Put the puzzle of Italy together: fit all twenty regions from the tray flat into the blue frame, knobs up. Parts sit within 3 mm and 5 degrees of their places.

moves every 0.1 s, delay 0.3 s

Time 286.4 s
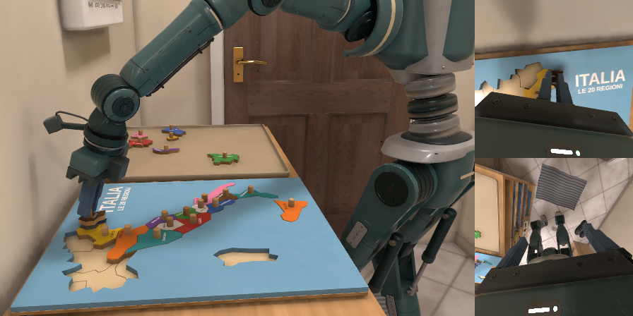C519 R593521606500600500580500559110e650499642 L436590421466594508521500598011e510496444

L500502500
hold
hold
hold
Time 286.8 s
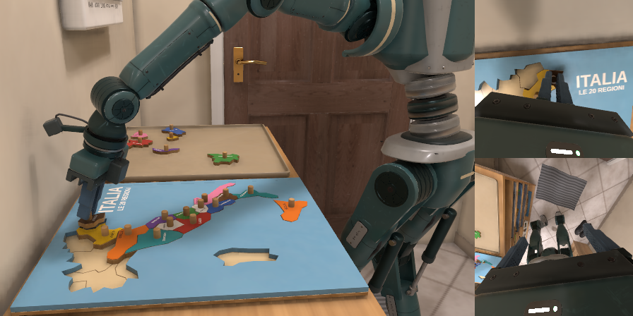C519 R593521606500600500580500559110e650499642 L436591421466594508521500598011e510496444

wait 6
L500501500
hold
L500501501
L500501501
hold
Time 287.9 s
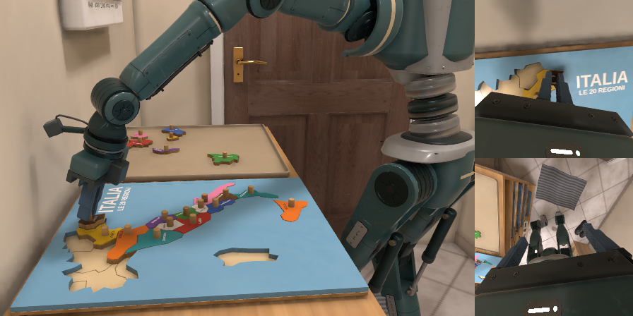C519 R593521606500600500580500559110e650499642 L436592421466594508521500598011e510496444

L500501500
L500501500
L500501500
L500502500
hold
L500500500
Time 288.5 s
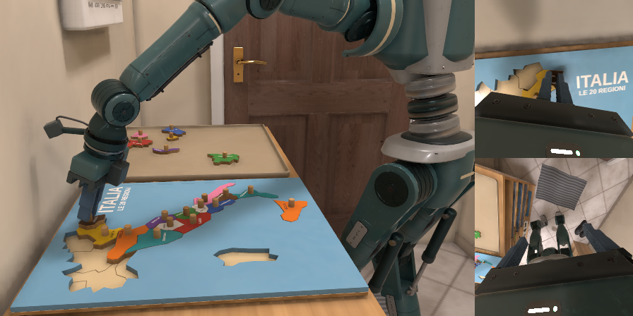C519 R593521606500600500580500559110e650499642 L436592421466594508521500598011e510497444

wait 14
L500501500
hold
hold
L500501501
L501502500
hold
L500502500
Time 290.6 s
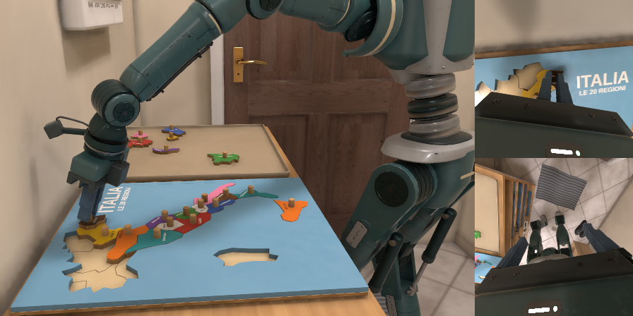C519 R593521606500600500580500559110e650499642 L436592422466594507521500598011e510497444

hold
L499501500
L499501499
L500502500
